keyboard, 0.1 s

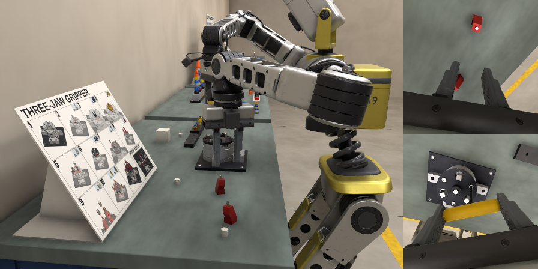R 36 217 1186, 0 100 -1, -34 1 94, 79. L 58 278 834, 0 100 0, 99 0 17, 36. Base. Camera 1257, 0 26 97, 100 0 0

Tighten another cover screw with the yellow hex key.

R> e1 x10
